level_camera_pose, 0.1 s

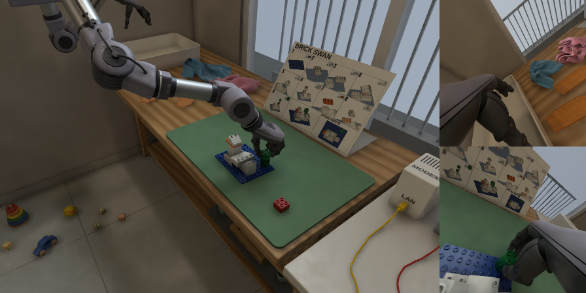R 141 566 727, 0 100 2, 97 -1 25, 24, tips 15 25 124, 22 65 126, 5 64 125, -12 43 56, -28 40 51. L -402 369 1495, 0 100 0, -82 0 -58, 96, tips 15 12 123, 26 -105 124, 5 -106 125, -16 -106 122, -40 -102 103. Base. Camera 631, -1 60 80, 100 1 0
R535641432500600502597499525024t500500500i500500500m500500500r500500500l500500500 L399592624500600500418500442096t500500500i500500500m500500500r500500500l500500500 B500500500

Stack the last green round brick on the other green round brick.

R535643431501600504597498524009t502522493i499488497m500491497r500499501
